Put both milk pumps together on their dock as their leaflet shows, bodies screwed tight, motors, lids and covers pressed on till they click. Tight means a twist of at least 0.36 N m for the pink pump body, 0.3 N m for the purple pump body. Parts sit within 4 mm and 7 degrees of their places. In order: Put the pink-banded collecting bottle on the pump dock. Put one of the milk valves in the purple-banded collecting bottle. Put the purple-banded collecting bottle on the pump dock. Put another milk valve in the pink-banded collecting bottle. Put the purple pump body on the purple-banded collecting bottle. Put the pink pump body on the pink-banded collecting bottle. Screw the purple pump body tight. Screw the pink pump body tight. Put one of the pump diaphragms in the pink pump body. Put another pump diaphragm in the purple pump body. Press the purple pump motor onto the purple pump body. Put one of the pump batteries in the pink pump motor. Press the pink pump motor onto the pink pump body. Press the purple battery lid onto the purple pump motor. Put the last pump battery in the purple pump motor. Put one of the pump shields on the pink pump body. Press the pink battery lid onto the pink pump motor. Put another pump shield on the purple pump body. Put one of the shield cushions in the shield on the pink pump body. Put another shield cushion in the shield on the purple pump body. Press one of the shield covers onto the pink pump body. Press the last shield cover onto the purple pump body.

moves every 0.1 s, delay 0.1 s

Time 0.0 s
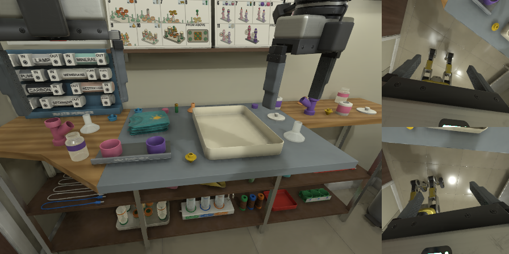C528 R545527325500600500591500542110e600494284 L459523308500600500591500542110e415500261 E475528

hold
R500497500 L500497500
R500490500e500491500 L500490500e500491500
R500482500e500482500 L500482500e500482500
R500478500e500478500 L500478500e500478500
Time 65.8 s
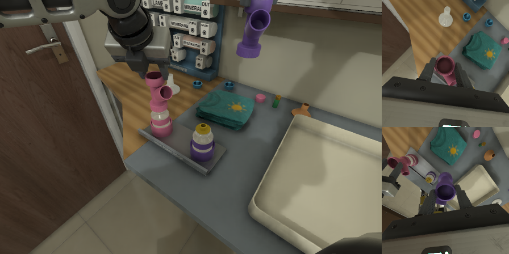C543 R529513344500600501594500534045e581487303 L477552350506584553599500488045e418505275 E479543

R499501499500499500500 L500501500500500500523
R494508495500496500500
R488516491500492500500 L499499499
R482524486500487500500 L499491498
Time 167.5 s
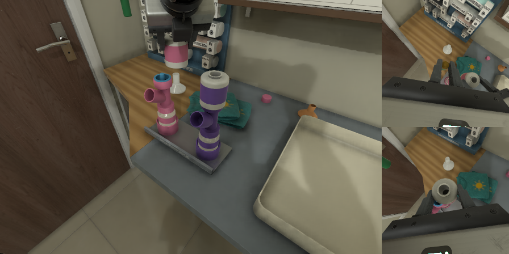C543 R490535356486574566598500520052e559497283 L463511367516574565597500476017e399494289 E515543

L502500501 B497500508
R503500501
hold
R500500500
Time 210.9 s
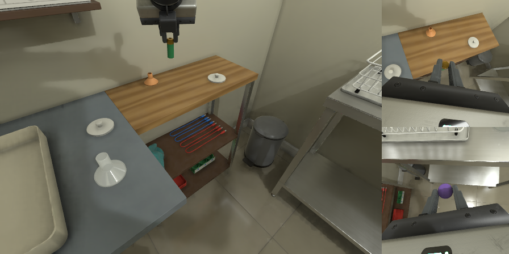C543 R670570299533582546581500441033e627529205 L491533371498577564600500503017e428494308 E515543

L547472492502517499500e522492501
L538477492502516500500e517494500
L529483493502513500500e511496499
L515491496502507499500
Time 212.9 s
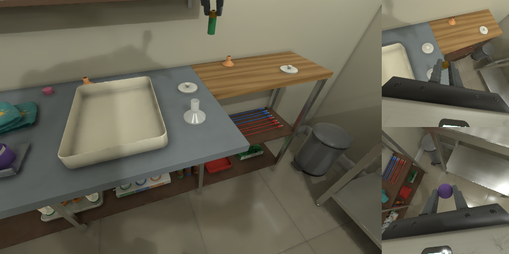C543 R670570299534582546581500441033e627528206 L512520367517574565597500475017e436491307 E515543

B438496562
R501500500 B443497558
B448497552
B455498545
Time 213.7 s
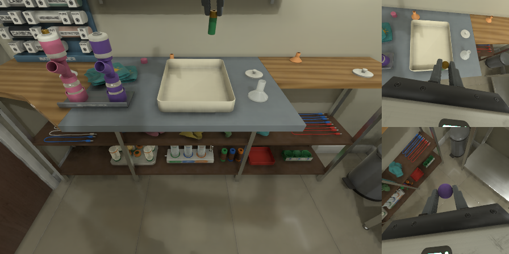C543 R670570299534582547581500441033e627529206 L512520367517574565597500475017e436491308 E515543

L501501501 B501500507
L501501501 B510500516
B518501530
R499500502 B526501544
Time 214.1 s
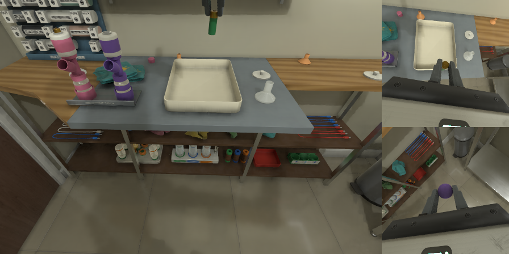C543 R670570299533582547581500442033e627529206 L512520367517574565597500475017e436491308 E515543

R499500502 L498500501 B532502555
B537502563
R500500501 B540502569
B541503572
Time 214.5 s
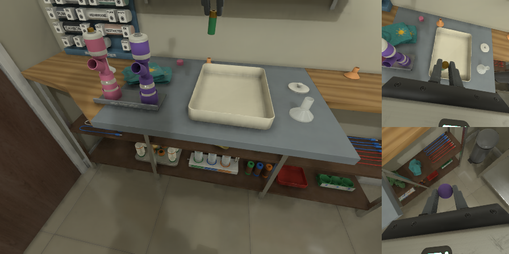C543 R670570299533582547581500442033e627529206 L512520367517574565597500475017e435491308 E515543

R499500501 B540503571
L499500500 B538503566
B535502559
B529501550
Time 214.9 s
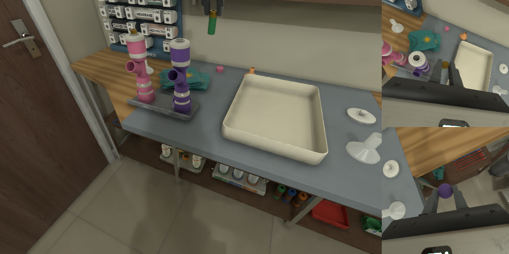C543 R670570299533582546581500441033e627528206 L512520367517574565597500475017e435491307 E515543

R501499498 B522501539
B514501525
L501499499 B506500511
R501500497
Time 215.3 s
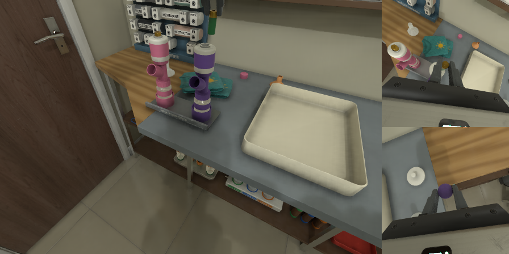C543 R670570299534582546581500441033e627528205 L512520367517574565597499475017e436491307 E515543

L502499498
hold
hold
hold
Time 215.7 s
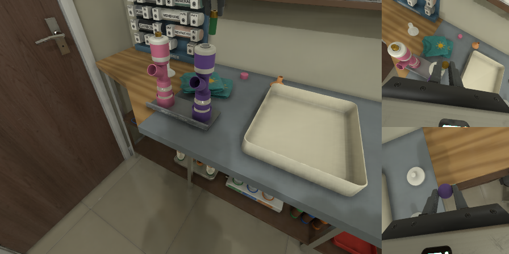C543 R670570299533582547581500442033e627529205 L512520367517574565597500475017e436491308 E515543

R500500500
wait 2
E494500
E471500
E440500
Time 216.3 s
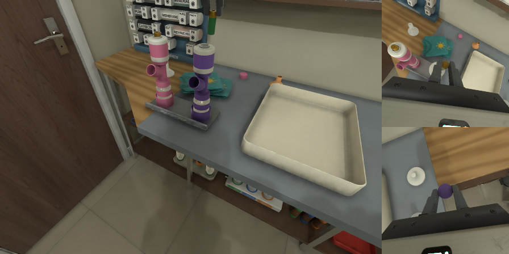C543 R668570304532582548583500444033e628529210 L508520367515574566598500478017e433491305 E513543

E412500
E402500
E413500
E443500
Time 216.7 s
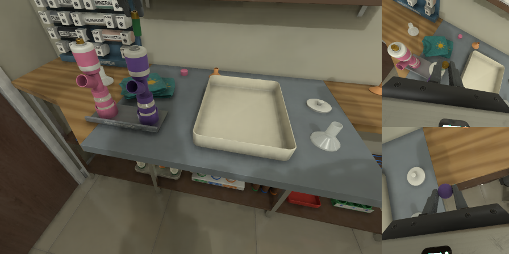C543 R627570362511582556598500480033e625529260 L455520360489574566599500517017e409491275 E491543

hold
hold
hold
hold
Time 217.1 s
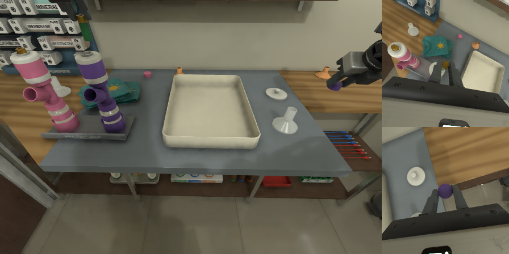C543 R613570374506582557599500490033e621529272 L442520355482574565596500526017e405491266 E485543

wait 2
R488494501500498500500 L498501499
R473488503499496500500 L497503498
R459482504499495500500 L494504497
R451479505499494500500 L493505496500500499500
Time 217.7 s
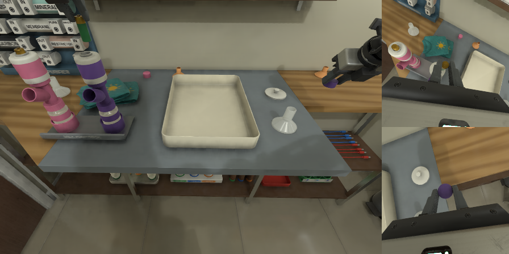C543 R605567375504582557600500493033e620527275 L441521355482574565596500526017e403492265 E485543

R447476504499493500500 L495504496
R446475503499492500500 L496503497
R446476503499492500500e485481521 L498502499499500500500
R445476502499492500500 L499501500
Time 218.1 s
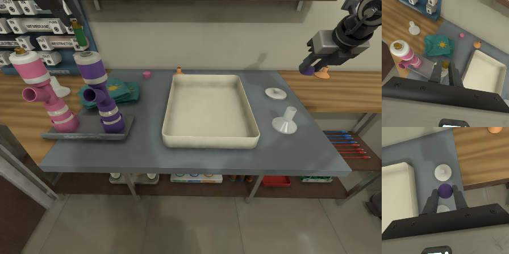C543 R581556377498583556600500504033e614520284 L439523353483574565596499526017e401493264 E485543

R445476501499491500500 L500504500
R445477499499491500500 L500509500
R445477498499492500500 L500515500
R445477497499492500500 L500520500
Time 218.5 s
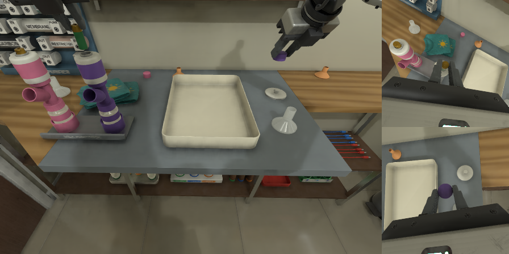C543 R557546377491584554599500517033e605512294 L438526354483574565596499526017e400494264 E485543

R445477496500491501500e474480517 L500521500
R445479495500491501500e473480515 L500520500
R444480493500491500500 L500514499
R444481492500491500500 L500509500
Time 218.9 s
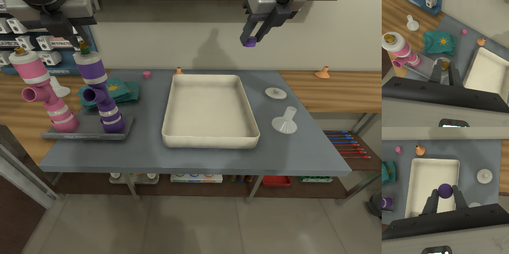C543 R532536375484584551595500530033e592504301 L438534353483575564596499526017e399497265 E485543

R443483490501491501500 L500504500
R443485489501491501500 L500501500500500500525
R443487488500492501500e465486509
R443489487500492501500 L500498500
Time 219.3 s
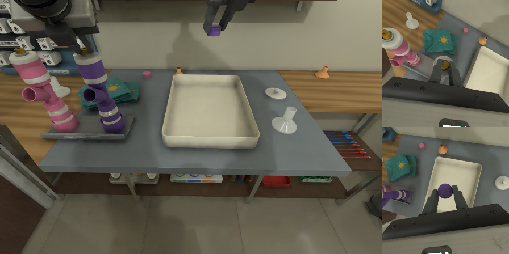C543 R507529370477584549590500543033e577498307 L438536353483575564596499526039e399498265 E485543

R443491486501492501500 L500490498
R443493486501492500500 L499482495e500490493
R443495485501493500500 L493479486
R442497484501493501500 L486481476499500500500
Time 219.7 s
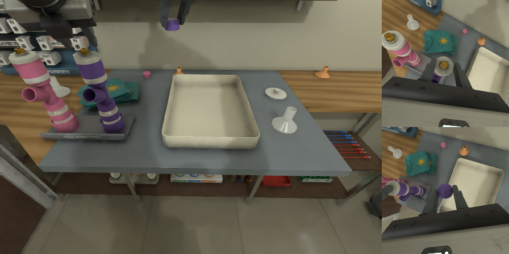C543 R481525364471584546585500553033e559494310 L438531352483574565596499526042e398495262 E485543

R442499485501494501500 L475486466497500499500
R443502486501494501500 L466489462496500499500
R443504486502494501500 L460485465496499499500
R446504487502495501500 L457480471495499499500e481502468
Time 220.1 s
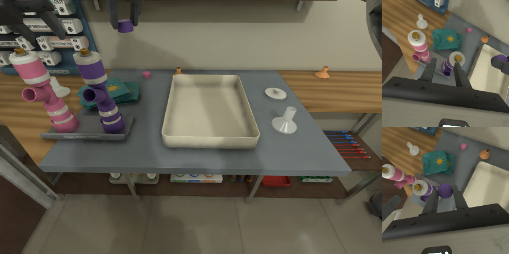C543 R456525358466583544579500561033e538495309 L426524337484577562596499526042e387496248 E485543

R456504489501497501500 L455475480495500500500e487500473
R468503492500498501500 L454474486496500500500
R483502496500498500500 L461480490497499499500
R495500499 L470486493497499500500
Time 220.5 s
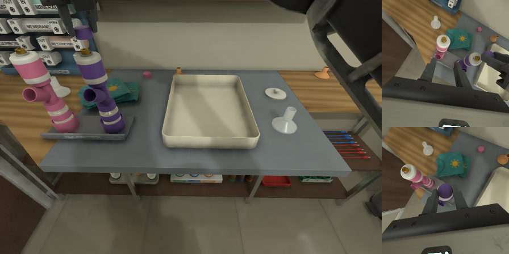C543 R438527353463582543576500564033e525497306 L406514328484581557596500527042e382497239 E485543

L484493497
R501500501 L495498499
hold
hold
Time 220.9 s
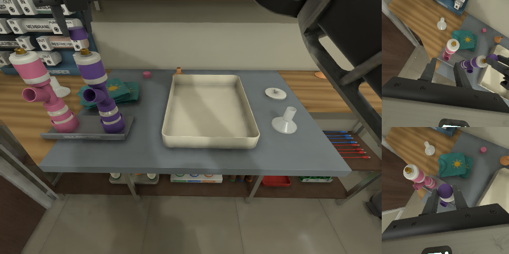C543 R438527353463582543576500565033e524497306 L400511327484582555596500527042e381497238 E485543

R500502500
R500504500
R500507501
R500510501
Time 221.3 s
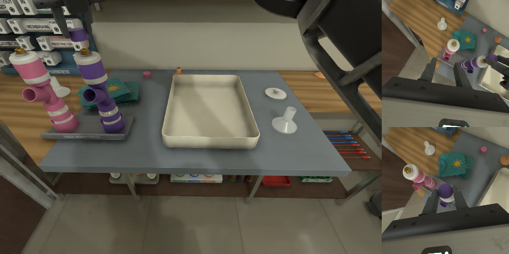C543 R438528353463582543576500565033e525498306 L400511327484582555596501528042e381497238 E485543

R499513500
R499514500
R500513500
R500512500
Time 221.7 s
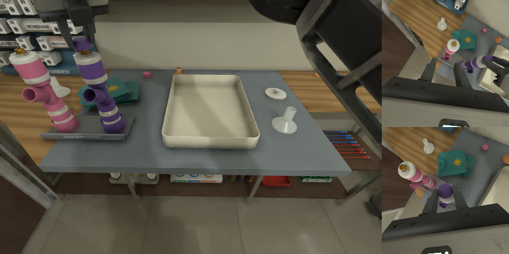C543 R438534354463582543576500565033e526500308 L400511327484582555596501528042e381497238 E485543

R500510500
R500511500
R500511500
R500513500e500501500
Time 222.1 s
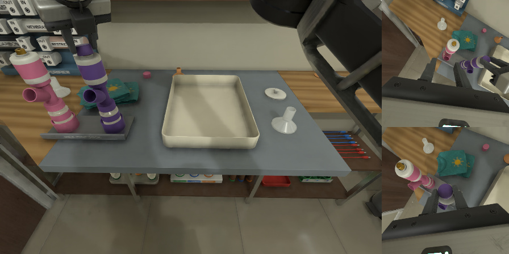C543 R437535354462581544576500565033e527500309 L400511327484582555596501528042e381497238 E485543

hold
hold
hold
hold
